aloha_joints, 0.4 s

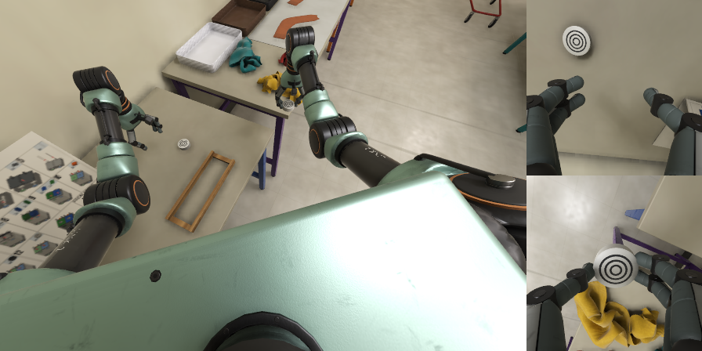R joints 49 5 59 3 -107 -78, 643 -281 140, 0 0 -100, 26 97 0, 43, tips 0 -29 145, 12 31 146, -12 30 146. L joints 45 6 65 4 -109 -37, 627 287 133, 0 0 -100, -82 57 0, 70, tips 0 44 145, 12 -43 146, -12 -43 146. Torso joints 708. Base. Camera 112 -16 687, 40 -12 -91, -27 -96 0
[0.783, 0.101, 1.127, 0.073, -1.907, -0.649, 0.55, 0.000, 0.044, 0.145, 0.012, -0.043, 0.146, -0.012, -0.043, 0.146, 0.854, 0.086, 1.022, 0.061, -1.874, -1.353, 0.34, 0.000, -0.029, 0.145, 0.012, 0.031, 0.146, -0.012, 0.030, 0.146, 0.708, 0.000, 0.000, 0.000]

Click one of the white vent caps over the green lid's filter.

[0.784, 0.100, 1.126, 0.074, -1.906, -0.649, 0.56, 0.000, 0.044, 0.145, 0.012, -0.043, 0.146, -0.012, -0.043, 0.146, 0.856, 0.086, 1.018, 0.060, -1.873, -1.354, 0.22, 0.000, -0.008, 0.139, 0.012, 0.013, 0.142, -0.012, 0.013, 0.142, 0.708, -0.011, 0.046, -0.171]
